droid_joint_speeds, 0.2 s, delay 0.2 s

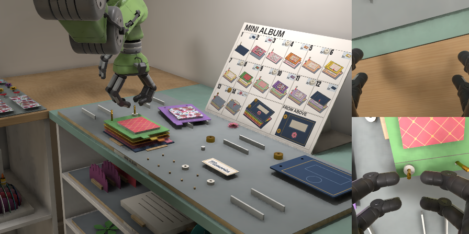R joints -47 23 24 50 140 118 15, 438 188 871, 1 0 -100, -99 14 -1, 23, tips 18 -20 131, 18 19 131, -18 20 130, -18 -19 131. L joints 29 36 24 30 35 -109 -11, 576 477 887, 0 0 -100, -96 28 0, 122, tips 18 69 147, 18 -69 146, -18 -69 147, -18 69 147. Torso joints 782. Base. Camera -225 -936 1277, 55 77 -32, 81 -58 1

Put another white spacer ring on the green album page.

[0.28, -0.81, 0.51, 0.53, -0.25, 0.39, -0.64, 0.82, 0.000, 0.000, 0.000, 0.000, 0.000, 0.000, 0.000, 0.000, 0.000, 0.000, 0.000, 0.000, 0.00, 0.02, -0.02, -0.01, -0.01, 0.01, -0.01, 0.03, 0.000, 0.000, 0.000, 0.000, 0.000, 0.000, 0.000, 0.000, 0.000, 0.000, 0.000, 0.000, 0.000, 0.000, 0.000, 0.00]
